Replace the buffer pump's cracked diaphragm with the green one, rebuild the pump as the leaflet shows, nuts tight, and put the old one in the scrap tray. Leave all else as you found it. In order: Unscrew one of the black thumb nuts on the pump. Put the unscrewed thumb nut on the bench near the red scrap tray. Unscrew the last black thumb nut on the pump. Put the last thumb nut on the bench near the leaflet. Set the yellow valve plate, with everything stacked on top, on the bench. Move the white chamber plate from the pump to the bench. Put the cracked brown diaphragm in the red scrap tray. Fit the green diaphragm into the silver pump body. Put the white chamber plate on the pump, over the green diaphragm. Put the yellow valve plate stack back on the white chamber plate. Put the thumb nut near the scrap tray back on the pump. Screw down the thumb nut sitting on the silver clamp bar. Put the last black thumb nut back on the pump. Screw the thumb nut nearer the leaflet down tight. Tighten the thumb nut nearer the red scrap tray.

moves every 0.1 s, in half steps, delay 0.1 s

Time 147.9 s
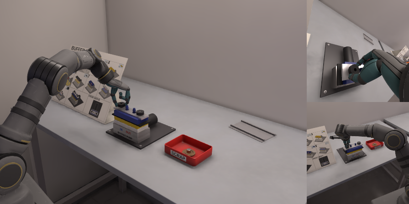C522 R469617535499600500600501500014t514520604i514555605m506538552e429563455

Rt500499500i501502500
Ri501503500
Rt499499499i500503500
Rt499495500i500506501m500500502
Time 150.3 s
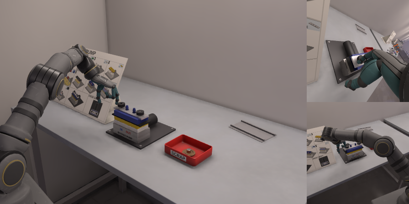C522 R457616541500600499598500482040t513503604i513573606m505537562e424574466

R540498469i500502500
R521498458
R500498454i498503499
R483498458
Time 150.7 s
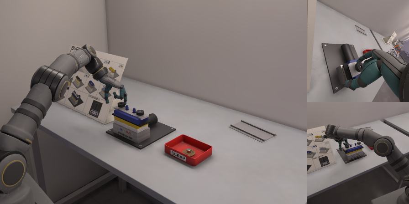C522 R464616537500600499598500482041t513503604i515577606m505537562e427568460

R468498472i497498500
R459500489i498495500
R457500513
R463500534i500495500
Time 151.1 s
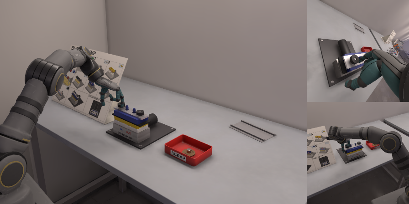C522 R458616533500600500598500482042t513503604i511578605m505537562e425564457

R492500552i501496501
R523500553
R546502527i502501500
R552500495i501502500
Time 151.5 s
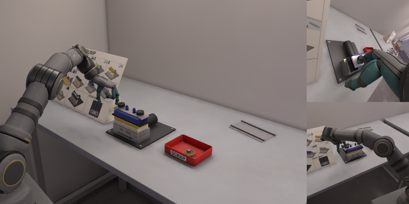C522 R457616541500600499598500482040t513503604i512573605m505537562e423574466

R542498470
R524498456
R500498452i498504500e514454456
R481498456
